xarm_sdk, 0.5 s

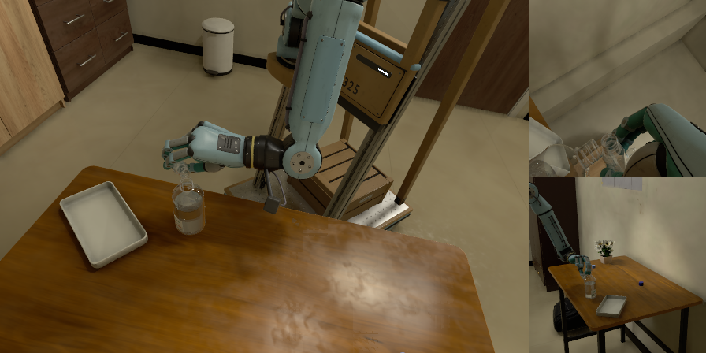R 738 192 145, 49 -61 -62, 69 -17 71, 21, tips 15 26 125, 24 61 125, 7 64 126, -10 42 56, -22 42 51. Camera 880 635 576, -45 -55 -71, -83 55 10
arm.set_servo_cartesian([737.7, 191.6, 144.9, 131.4, 19.7, 55.6])
arm.set_gripper_position(188)
arm.move_thumb(15.4, 26.3, 124.5)
arm.move_index(24.2, 61.3, 125.4)
arm.move_middle(6.9, 63.9, 125.9)
arm.move_ring(-10.4, 42.4, 55.9)
arm.move_little(-21.9, 41.8, 50.5)

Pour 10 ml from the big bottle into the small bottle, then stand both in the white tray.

arm.set_servo_cartesian([737.3, 190.6, 142.8, 134.6, 15.4, 56.6])
arm.set_gripper_position(56)
arm.move_thumb(16.3, 37.9, 122.0)
arm.move_index(23.4, 56.2, 124.4)
arm.move_middle(6.5, 57.1, 123.6)
arm.move_ring(-10.6, 42.4, 55.9)
arm.move_little(-21.4, 41.4, 51.3)
